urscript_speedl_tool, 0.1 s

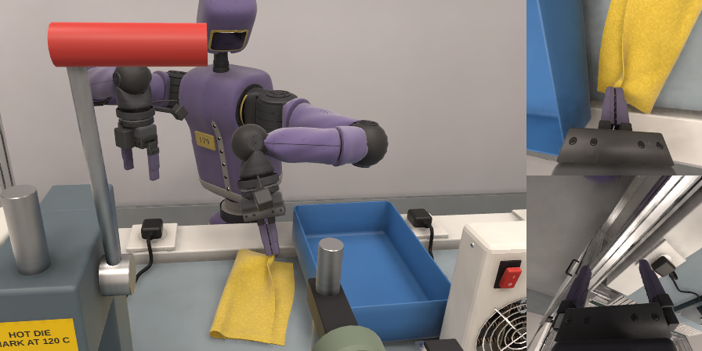R -232 358 844, 0 100 0, 78 0 -62, 68. L 22 426 675, 21 93 -31, -97 23 1, 1. Camera 468, 1 40 92, 100 -2 0

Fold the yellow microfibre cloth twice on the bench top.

speedl(in_tool([0.000, 0.000, 0.000, 0.00, 0.00, 0.00]), a=5) # right
rq_move(0) # right
speedl(in_tool([0.008, -0.027, -0.010, 0.46, -0.19, -0.28]), a=5) # left
rq_move(254) # left
